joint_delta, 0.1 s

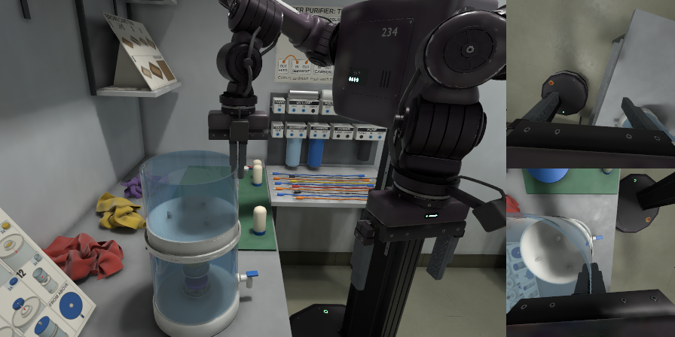R joints 115 11 -116 94 -67 23 107, 473 -10 1101, 0 0 -100, -91 41 0, 3. L joints 124 66 -135 123 -72 4 -147, 383 300 1047, 0 0 -100, 94 -33 0, 110. Torso joints 857. Base. Camera 726 469 1322, -48 -80 -36, -86 50 3

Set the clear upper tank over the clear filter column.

R501497500499498499501523 B500500500
